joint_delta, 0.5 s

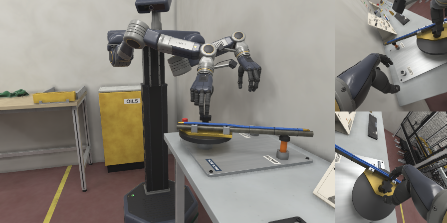R joints -17 105 -119 56 82 -82 103, 579 78 143, 0 0 -100, 86 -51 0, 60, tips 15 9 124, 24 84 126, 7 84 126, -10 40 66, -21 39 59. L joints -29 84 70 115 -55 -102 -70, 455 319 206, 0 0 -100, -100 -5 0, 69, tips 15 -5 125, 24 -89 125, 6 -89 125, -10 -40 66, -21 -39 59. Torso joints 595. Base. Camera 1326 -241 345, -94 22 -24, 23 97 -1

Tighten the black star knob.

R579521526604462617371501t500500500i500500500m500500500r500500499l500500500 L500500499500500500500501t500500500i500500500m500500500r500500500l500500500 B500500500
